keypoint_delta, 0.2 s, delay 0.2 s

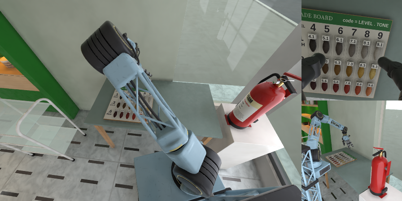R -125 682 782, 1 99 11, 100 0 -4, 95, tips 0 -60 176, 30 124 158, 0 59 178, -30 125 157. Camera 916, 0 78 62, 100 0 0

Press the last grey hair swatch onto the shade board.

R480480516466502475532502472t500484500i500501499m500518500r500500501
